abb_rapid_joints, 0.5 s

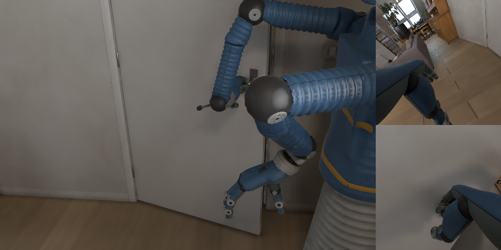R joints 108 -10 -1 93 117 85 -24, 549 -509 934, -29 -66 -69, -6 -71 70, 51, tips 27 36 198, 37 114 199, 6 111 199, -22 115 194. L joints 100 31 30 139 14 74 -44, 448 203 798, 0 0 -100, -100 0 0, 154, tips 26 17 196, 37 -167 198, 7 -168 200, -22 -169 194. Torso joints 330. Camera 477 1333 1701, 16 -88 -45, -99 -15 -5
T_ROB_R: MoveAbsJ [108.2,-10.0,-1.3,92.8,116.8,85.0,-24.3], vmax, fine, tool0;
T_ROB_R: g_MoveTo 51.1;
T_ROB_R: Set_thumb [26.6,35.6,197.9];
T_ROB_R: Set_index [37.0,114.0,199.4];
T_ROB_R: Set_middle [6.4,111.2,198.6];
T_ROB_R: Set_ring [-21.9,115.3,193.7];
T_ROB_L: MoveAbsJ [99.9,31.3,30.2,139.3,13.9,74.4,-44.4], vmax, fine, tool0;
T_ROB_L: g_MoveTo 153.6;
T_ROB_L: Set_thumb [26.5,17.4,196.4];
T_ROB_L: Set_index [37.1,-167.1,198.5];
T_ROB_L: Set_middle [7.1,-167.8,199.5];
T_ROB_L: Set_ring [-22.0,-168.6,193.7];
Set_torso [330.3];

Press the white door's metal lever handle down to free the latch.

T_ROB_R: MoveAbsJ [107.5,-11.6,2.3,85.9,120.0,91.3,-21.1], vmax, fine, tool0;
T_ROB_R: g_MoveTo 54.1;
T_ROB_R: Set_thumb [26.8,35.5,197.9];
T_ROB_R: Set_index [37.0,111.0,199.7];
T_ROB_R: Set_middle [7.6,120.7,200.9];
T_ROB_L: MoveAbsJ [99.9,31.3,30.2,139.4,13.9,74.4,-44.4], vmax, fine, tool0;
